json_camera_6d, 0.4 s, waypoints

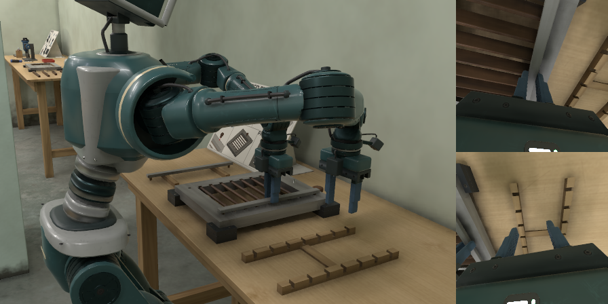R 261 117 1127, -1 96 29, 60 24 -76, 58. L 114 116 1275, -1 96 29, 48 26 -84, 17. Base. Camera 1344, 1 -96 -29
{"right": {"position": [0.261, 0.117, 1.127], "rotation": [0.798, -0.164, 0.580, 0.603, 0.241, -0.761], "gripper": 0.058}, "left": {"position": [0.114, 0.116, 1.275], "rotation": [0.878, -0.129, 0.462, 0.479, 0.264, -0.837], "gripper": 0.017}, "base": [0.000, 0.000, 0.000]}

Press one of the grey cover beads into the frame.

{"right": {"position": [0.261, 0.117, 1.127], "rotation": [0.798, -0.164, 0.580, 0.603, 0.241, -0.761], "gripper": 0.058}, "left": {"position": [0.114, 0.120, 1.276], "rotation": [0.877, -0.125, 0.465, 0.481, 0.257, -0.838], "gripper": 0.000}, "base": [0.000, 0.000, 0.000]}
